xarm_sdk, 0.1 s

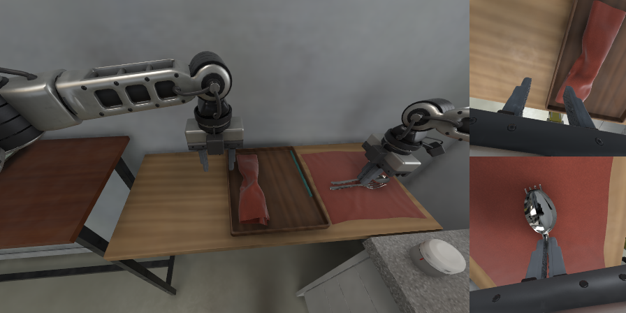R 400 -408 45, 0 10 -99, -100 1 0, 5. L 410 7 130, 0 0 -100, -1 -100 0, 50. Base. Head -5 45. Camera 121 -7 445, 70 -6 -71, -9 -100 0
right.set_servo_cartesian([399.7, -408.4, 44.9, 179.9, 5.8, -90.4])
right.set_gripper_position(40)
left.set_servo_cartesian([409.5, 7.4, 130.4, 180.0, -0.1, -0.6])
left.set_gripper_position(388)
base.move(0.0, 0.0, 0.0)
head.move(-5.0, 45.0)

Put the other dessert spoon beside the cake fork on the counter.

right.set_servo_cartesian([400.8, -408.5, 43.8, 179.9, 5.8, -90.6])
base.move(-0.1, 0.1, 0.0)
